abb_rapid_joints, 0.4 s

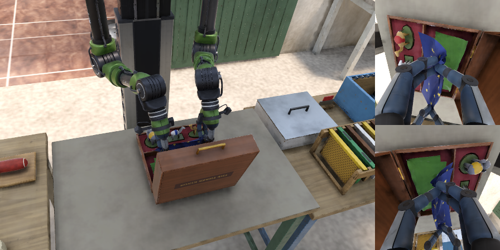R joints -18 1 113 -4 -78 -160, 484 -72 138, -9 14 -99, -100 -2 9, 0, tips 0 -3 143, 12 5 146, -12 6 146. L joints -21 2 112 -14 -82 -158, 483 88 139, -9 0 -100, 99 5 -9, 0, tips 0 3 141, 12 -8 145, -12 -8 145. Torso joints 716. Base. Camera 1184 -293 985, -65 28 -71, 32 94 9
T_ROB_R: MoveAbsJ [-18.2,0.7,112.8,-3.8,-78.1,-160.0], vmax, fine, tool0;
T_ROB_R: g_MoveTo 0.0;
T_ROB_R: Set_thumb [0.0,-3.1,142.5];
T_ROB_R: Set_index [11.5,5.4,145.7];
T_ROB_R: Set_middle [-11.5,6.1,146.1];
T_ROB_L: MoveAbsJ [-21.2,1.7,112.3,-13.7,-81.9,-158.1], vmax, fine, tool0;
T_ROB_L: g_MoveTo 0.0;
T_ROB_L: Set_thumb [0.0,3.3,141.2];
T_ROB_L: Set_index [11.5,-7.9,144.6];
T_ROB_L: Set_middle [-11.5,-8.1,144.7];
Set_torso [716.3];
Set_base [0.0,0.0,0.0];

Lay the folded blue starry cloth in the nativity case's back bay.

T_ROB_R: MoveAbsJ [-17.9,-0.3,107.7,-3.9,-71.7,-159.9], vmax, fine, tool0;
T_ROB_R: Set_thumb [0.0,1.8,140.5];
T_ROB_R: Set_index [11.5,-0.3,143.3];
T_ROB_R: Set_middle [-11.5,-0.8,143.0];
T_ROB_L: MoveAbsJ [-21.3,0.6,107.2,-14.0,-75.9,-156.5], vmax, fine, tool0;
T_ROB_L: Set_thumb [0.0,-9.5,134.2];
T_ROB_L: Set_index [11.5,4.0,139.1];
T_ROB_L: Set_middle [-11.5,5.2,138.5];
Set_base [0.1,0.0,0.0];
